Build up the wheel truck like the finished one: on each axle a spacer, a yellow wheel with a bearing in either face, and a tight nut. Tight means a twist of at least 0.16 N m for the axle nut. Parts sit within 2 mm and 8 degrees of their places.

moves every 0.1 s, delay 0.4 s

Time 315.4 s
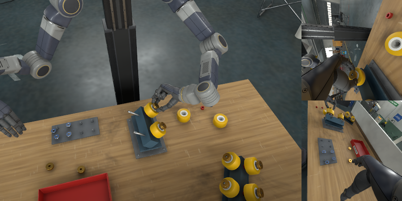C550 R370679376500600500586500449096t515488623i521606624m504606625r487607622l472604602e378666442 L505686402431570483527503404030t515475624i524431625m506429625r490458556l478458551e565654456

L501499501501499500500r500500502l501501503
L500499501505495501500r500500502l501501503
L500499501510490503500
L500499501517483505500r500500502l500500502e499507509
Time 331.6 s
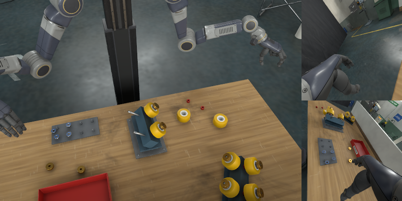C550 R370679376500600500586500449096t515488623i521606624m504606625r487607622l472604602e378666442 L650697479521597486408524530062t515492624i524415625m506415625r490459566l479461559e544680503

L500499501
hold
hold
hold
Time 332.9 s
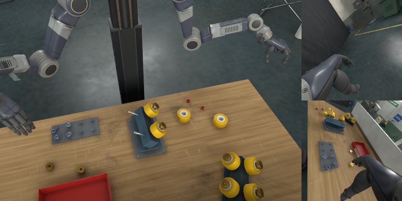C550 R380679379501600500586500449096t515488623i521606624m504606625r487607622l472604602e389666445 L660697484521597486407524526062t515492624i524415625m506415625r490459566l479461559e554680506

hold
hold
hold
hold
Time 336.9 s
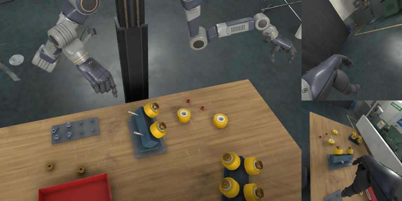C550 R460661402499600500586500449059t515496625i516597626m507544574r490540566l479539560e390661442 L666697485521597486407524526062t515492624i524415625m506415625r490460567l479461559e559680507

R545508520t500505497i499498499e529497474
R544508519t500504498i500497498
R542509518t500506495i500496496
R541511517t500505493i500493491
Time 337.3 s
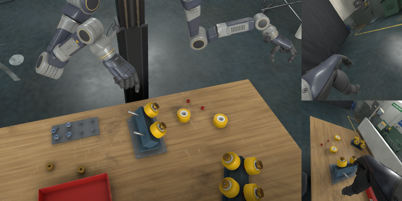C550 R481663409499600500586500449054t515500625i515593626m506544574r490540566l479539559e401661429 L666697485521597486407524526062t515492624i524415625m506415625r490460567l479461559e559680507

R540513517
R540515517t500504493i500495492
R541518517t500505491i500496492e534499494
R540521518t501506491i501495492
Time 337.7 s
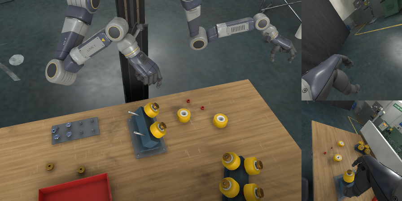C550 R501667417499600500586500449045t515506622i515588623m506544574r490540566l479539560e417660420 L666697485521597486407524526062t515492624i524415625m506415625r490460567l479461559e559680507

R539524516t500508496i500495498
R538528513t500509499i501492499m500500498r500500498l500500499
R533531510t500503498i500497498m501500500r500500499l501500500
R527533509t501506498i501495498m501500500e516505507
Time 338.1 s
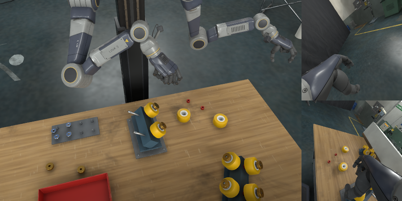C550 R517673423499600500586501449036t516511613i515581613m506544574r490540566l479539560e429659417 L666697485521597486407524526062t515492624i524415625m506415625r490460567l479461559e559680507

R520534507t501509495i501492495m500500499r500500499l500500499
R513533504t501501499i501495500m499500500r500500501l500500501
R508530503t501500500
R505526503t500498501i500499501m500500501r500500501l500500501
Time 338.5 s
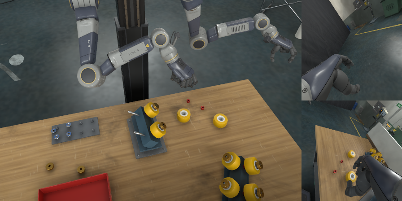C550 R535686429499600500586501449023t516520608i516573609m506544573r490540565l479539559e442661419 L666697485521597486407524526062t515492624i524415625m506415625r490460567l479461559e559680507

R502522504t501510497i502489496m500500498r500500498l500500498e500504505
R500518502t500502500i499500500m500500501r499500500l500500499
R499516500i499503501m500500501
R499515500r500500501l500500501
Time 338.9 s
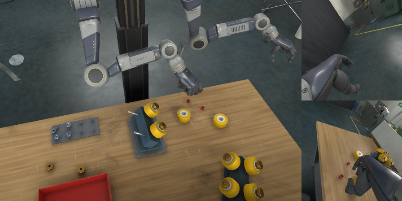C550 R542700431499600500586500449017t517524606i517568607m506544574r490540566l479539560e445665423 L666697485521597486407524526062t515492624i524415625m506415625r490460567l479461559e559680507

R499513500
R499510500
R499506500
R499502500
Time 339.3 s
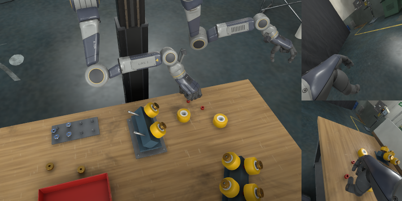C550 R543710432500600500586500449013t517527606i517567607m506543574r490540566l478539559e444667426 L666697485521597486407524526062t515492624i524415625m506415625r490460567l479461559e559680507

hold
hold
hold
hold
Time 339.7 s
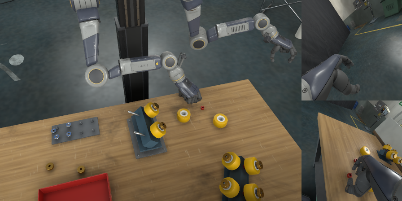C550 R543714432500600500586500449015t517526606i517569608m506544574r490540566l478539559e443668427 L666697485521597486407524526062t515492624i524415625m506415625r490460567l479461559e559680507

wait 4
R498500500
hold
R498499501
hold
hold
R499501500
R499504500
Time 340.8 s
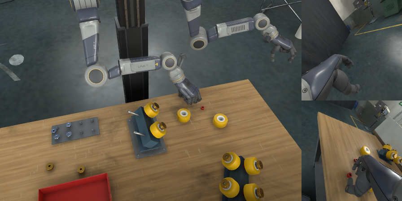C550 R543714432500600500586500449015t517526606i517569608m506544574r490540566l478539559e443668427 L666697485521597486407524526062t515492624i524415625m506415625r490460567l479461559e559680507

R498505500
R498505500
R498505500
R498505500
R498503500
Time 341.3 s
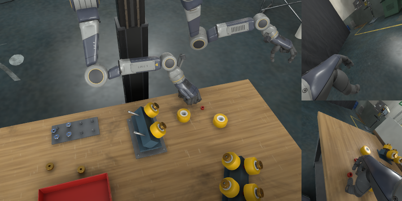C550 R543716432500600500586500449015t517526606i517569608m506544574r490540566l478539559e443668428 L666697485521597486407524526062t515492624i524415625m506415625r490460567l479461559e559680507

R498501500
hold
hold
Rt500505500i500495500
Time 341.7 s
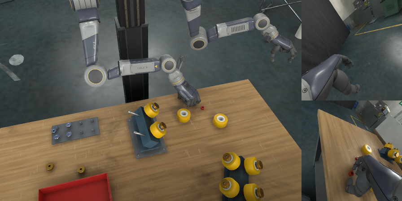C550 R542718431500600500586500449015t517526606i517569608m506544574r490540566l478539559e442669428 L666697485521597486407524526062t515492624i524415625m506415625r490460567l479461559e559680507

hold
hold
Ri500495500
Rt500501500i500495500
Rt500501500i500495500
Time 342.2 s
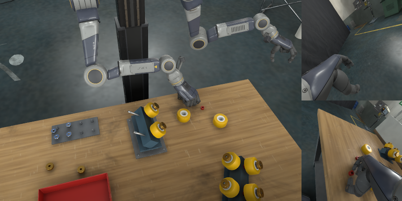C550 R542718431500600500586500449010t517529606i517565608m506544574r490540566l478539559e442669428 L666697485521597486407524526062t515492624i524415625m506415625r490460567l479461559e559680507

Rt500502500i501495500
Rt500503500i501495500
Rt500500499i500499499
Rt500502499i500498498m500500498r500500499l501500499
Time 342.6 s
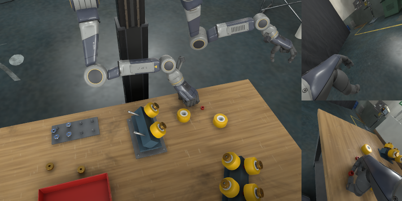C550 R542718431500600500586500449006t517531606i518561608m506543574r490540566l478539559e442669428 L666697485521597486407524526062t515492624i524415625m506415625r490460567l479461559e559680507

Rt501503498i501497497m500500497r500500497l501500497
Rt501504498i501496498m500500497
Rm500500497r500500497
Rt500503499m500500497r500500497l501500498
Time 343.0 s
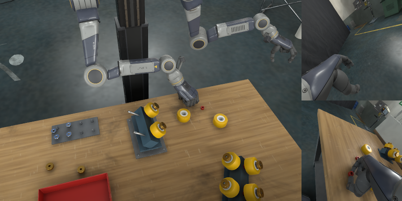C550 R542718431500600500586500449004t517531606i518559608m506544574r490540566l478539559e442669428 L666697485521597486407524526062t515492624i524415625m506415625r490460567l479461559e559680507

Rm500500497l501501498
Rt500502499i500497499l500500499
Rt500500499i500499500m500500501r500500501l500500501
Rt500499500i500501500m500500502
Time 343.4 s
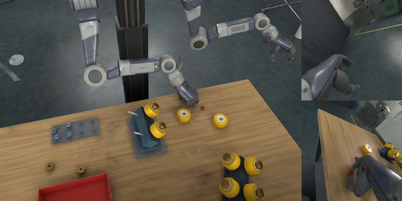C550 R542718431500600500586500449003t518533606i519559608m506544570r490540562l479539556e442669428 L666697485521597486407524526062t515492624i524415625m506415625r490460567l479461559e559680507

Rt500497501i500502500
Rt500496501i500503499
Rt500495501i500505500
Rt500496500i499506500m500500502r500500502l500500502
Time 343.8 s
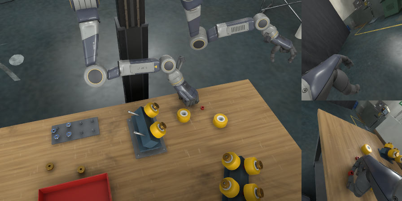C550 R542718431500600500586500449003t518533606i518559608m506544569r490540562l479539556e442669428 L666697485521597486407524526062t515492624i524415625m506415625r490460567l479461559e559680507

Rm500500503
Rm500500503r500500502
Rm500500502r500500502l500500502
hold
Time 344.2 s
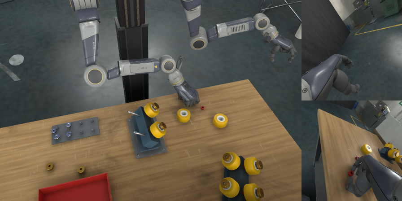C550 R542718431500600500586500449011t518528607i518565608m506544571r490540563l479539557e442669428 L666697485521597486407524526062t515492624i524415625m506415625r490460567l479461559e559680507

R499499501t499500500
hold
R499499502
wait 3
R499500501
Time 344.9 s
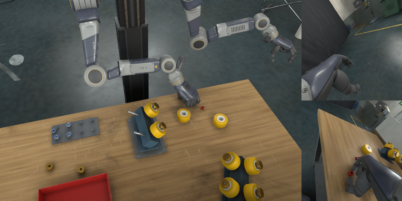C550 R542718431500600500586500449013t517527607i517567608m506543574r490540566l479539559e442669428 L666697485521597486407524526062t515492624i524415625m506415625r490460567l479461559e559680507

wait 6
R499499501
R500499502
hold
hold
R499499501
hold
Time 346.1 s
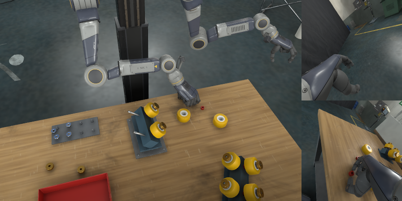C550 R542718432500600500586500449013t517527607i517567608m506543574r490540566l479539559e442669429 L666697485521597486407524526062t515492624i524415625m506415625r490460567l479461559e559680507

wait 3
Rt500504500i500495500
Rt501505500
Ri501495500
Ri501494500
Rt500501500
Rt500502500i501494500
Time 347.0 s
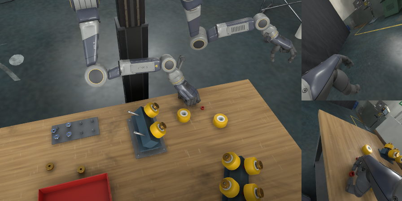C550 R543718432500600500586500449011t517528607i517565608m506543574r490540566l479539559e442669429 L666697485521597486407524526062t515492624i524415625m506415625r490460567l479461559e559680507

Rt500500499i500499499
Rt500502498i500497497m500500497r500501498l500500498
Rr500500497l501500497
Rt501505498i501495498m500500497
